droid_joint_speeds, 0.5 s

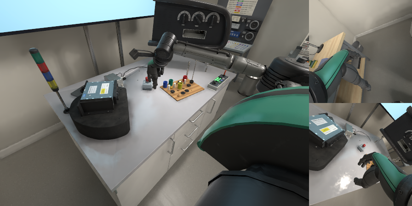R joints 57 82 -52 110 56 -74 57, 489 -424 1080, -1 -1 -100, 88 -47 0, 44, tips 15 17 124, 24 77 125, 6 77 125, -10 41 66, -21 39 59. L joints 9 29 -12 121 2 -97 52, 450 283 946, -1 0 -100, -82 -57 1, 96, tips 15 12 123, 21 -106 124, 4 -106 125, -13 -107 122, -28 -104 102. Torso joints 344. Base. Head -42 38. Camera 81 -54 1412, 56 -53 -63, -67 -74 3

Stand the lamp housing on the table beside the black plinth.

[0.00, -0.01, 0.00, 0.00, -0.01, -0.01, 0.00, 0.54, 0.000, 0.000, 0.000, 0.000, 0.000, 0.000, 0.000, 0.000, 0.000, 0.000, 0.000, 0.000, 0.000, 0.000, 0.000, 0.00, 0.00, 0.01, -0.01, 0.01, 0.01, 0.00, 0.00, 0.000, 0.000, 0.000, 0.000, 0.000, 0.000, 0.000, 0.000, 0.000, 0.000, 0.000, 0.000, 0.000, 0.000, 0.000, 0.000, 0.014, -0.139, 0.036, 0.00, 0.00]
